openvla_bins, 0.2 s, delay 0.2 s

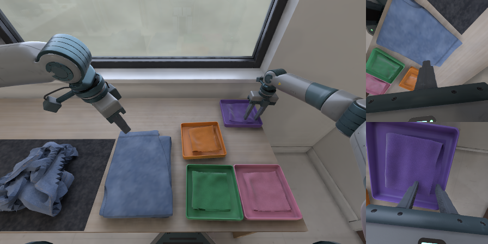R 386 -27 864, -8 66 75, 100 6 5, 50. L -192 22 507, 12 55 82, -72 -52 46, 0. Base. Head 0 49. Camera 655, 0 -66 -75

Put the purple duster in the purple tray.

131 128 129 128 128 129 83 128 128 128 128 128 128 1 128 128 128 128 128
